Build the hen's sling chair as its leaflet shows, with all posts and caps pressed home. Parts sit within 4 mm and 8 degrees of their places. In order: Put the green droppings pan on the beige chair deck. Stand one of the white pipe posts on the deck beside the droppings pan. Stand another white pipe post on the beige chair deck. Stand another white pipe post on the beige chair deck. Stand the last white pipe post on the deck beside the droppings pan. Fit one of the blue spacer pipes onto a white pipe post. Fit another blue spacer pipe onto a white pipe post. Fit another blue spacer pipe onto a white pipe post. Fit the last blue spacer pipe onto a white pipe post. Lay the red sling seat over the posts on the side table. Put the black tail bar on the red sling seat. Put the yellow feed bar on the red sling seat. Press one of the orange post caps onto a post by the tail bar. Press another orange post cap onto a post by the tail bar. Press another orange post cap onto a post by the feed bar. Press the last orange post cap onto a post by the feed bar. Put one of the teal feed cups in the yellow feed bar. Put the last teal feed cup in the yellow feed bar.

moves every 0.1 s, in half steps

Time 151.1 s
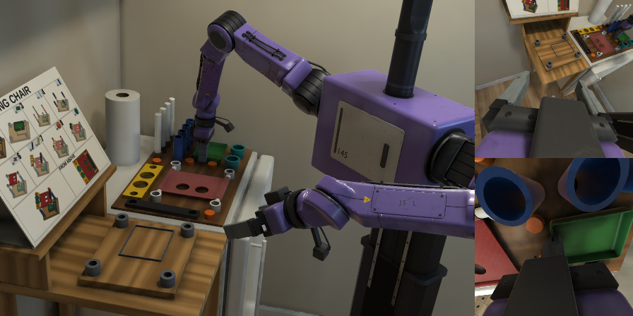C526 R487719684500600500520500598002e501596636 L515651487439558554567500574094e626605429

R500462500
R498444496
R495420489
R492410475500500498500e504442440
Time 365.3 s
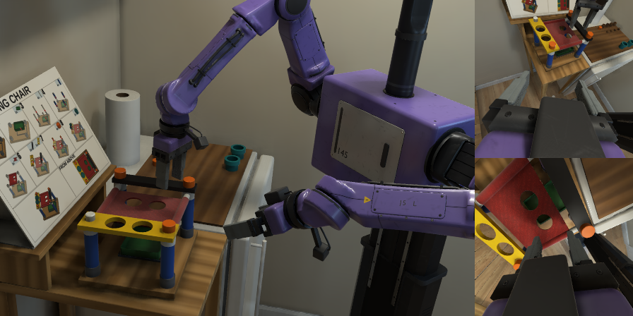C526 R471670558495600502551501586053e532559580 L515651487439558554567500574094e626605429

R483498655505518507500
R485500651505518507500
R486506647506516505500
R482512643506516505500
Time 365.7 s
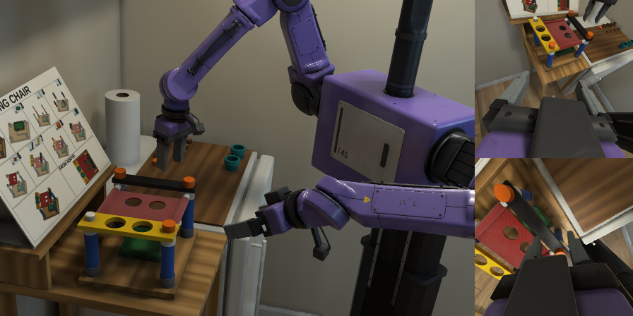C526 R469670581492600505559501581053e532557588 L515651487439558554567500574094e626605429

R478522641504514502500
R475532640504514502500
R475542640502512502500
R473548640502512502500
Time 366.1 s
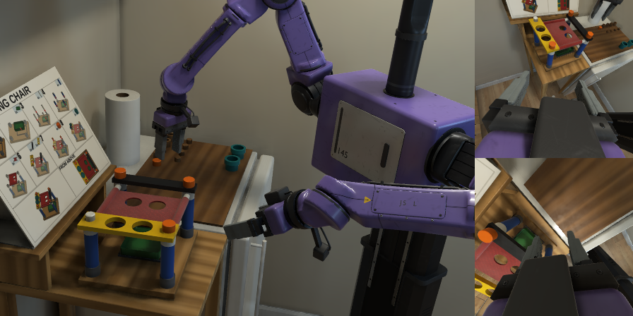C526 R466674603491599506565501576053e527558597 L515651487439558554567500574094e626605429

R469552640502512502500
R467556639502512500500
R466558641504512500500e442548581
R466558641502512500500e448552583
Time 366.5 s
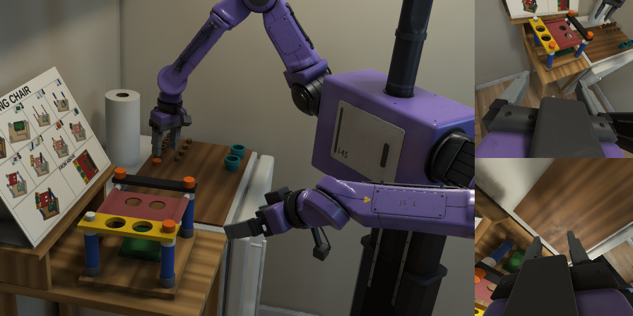C526 R461682624492599507569501572053e518564608 L515651487439558554567500574094e626605429

R466556641502512502500e454556584
R466556641502512502500e456560582
R468558642502510500500
R468558642502510500500
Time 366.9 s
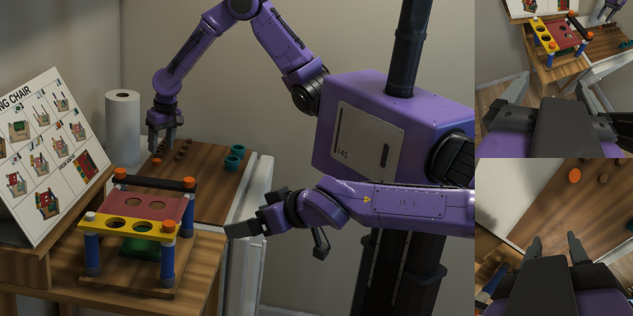C526 R456691645492599507574501568053e511573622 L515651487439558554567500574094e626605429

R471558640502510500500
R471556630502510502500
R475554616502510502500
R479550590502508502500
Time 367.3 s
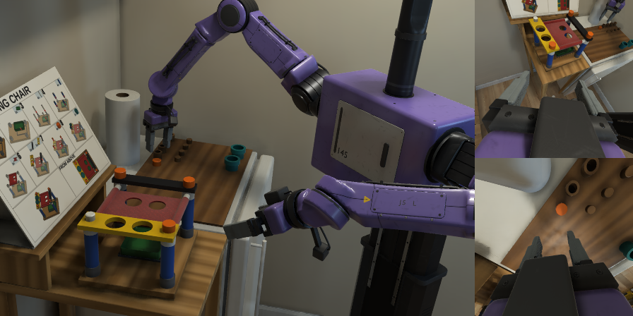C526 R452700665493599508577501564053e507584634 L515651487439558554567500574094e626605429

R484546567
R487546547
R491546531502502500500
R494548522502502500500
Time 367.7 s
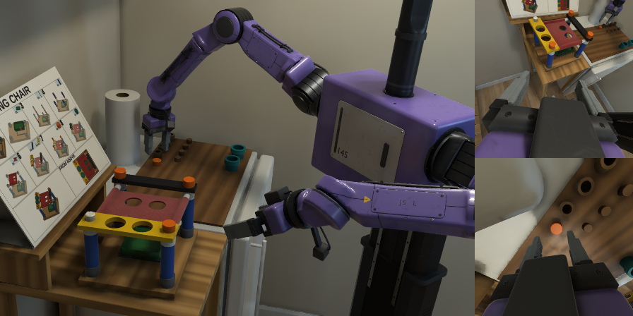C526 R450708674493599508578501562053e505593639 L515651487439558554567500574094e626605429

R497550512
R499548506
R500546504
R502540502
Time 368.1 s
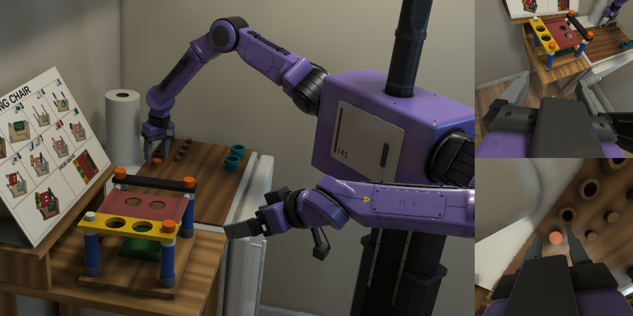C526 R449715675493599509579500561053e503600641 L515651487439558554567500574094e626605429

R502532504
hold
R500510502
hold
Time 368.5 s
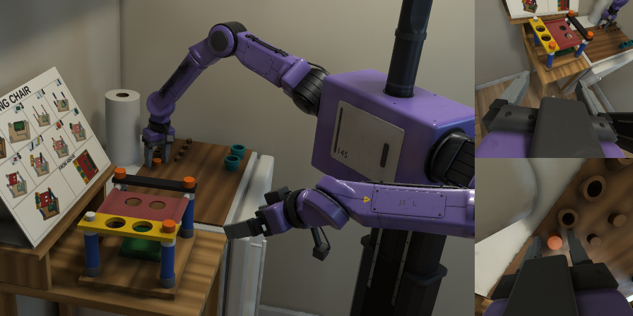C526 R450719676493599509579500561053e502603642 L515651487439558554567500574094e626605429

hold
hold
R500500500500500500460
R500500500500500500460
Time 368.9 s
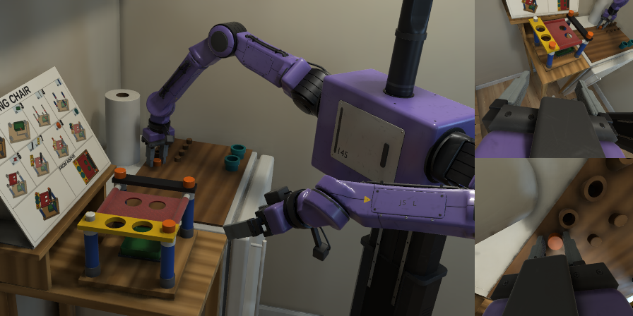C526 R449720676493599509579500561028e502603642 L515651487439558554567500574094e626605429

R500500500500500500462
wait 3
R502492498
R502484498
R502464496
